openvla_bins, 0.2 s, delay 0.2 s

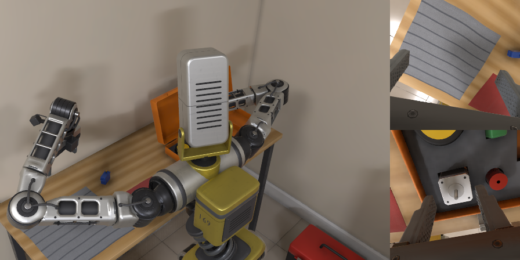R 18 84 1743, -6 79 61, 69 -41 59, 51. L -413 92 1343, -24 71 66, 44 -53 73, 110. Base. Camera 1208, 6 -79 -61

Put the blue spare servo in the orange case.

121 124 120 128 133 130 118 128 128 128 128 128 128 255 128 128 128
